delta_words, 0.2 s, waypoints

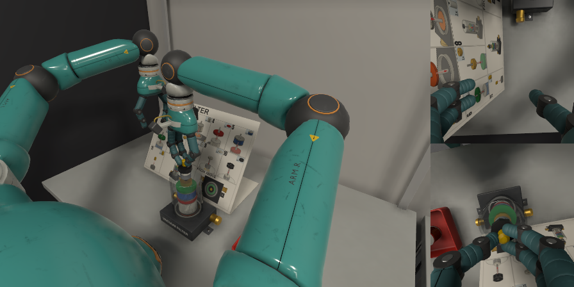R -79 344 517, 0 100 1, -70 -1 71, 1, tips 0 -12 145, 12 8 146, -12 6 146. L -199 321 725, -1 100 0, -67 0 -74, 69, tips 0 44 146, 12 -42 146, -12 -42 146. Base. Camera 563, 0 50 87, 100 0 0

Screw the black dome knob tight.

R down 9 tipaway 0 close 1t500513494i500490496m500491496 L left 1 down 1 away 1 tipaway 0 open 1t500501500i500500500m500500500 B500500500
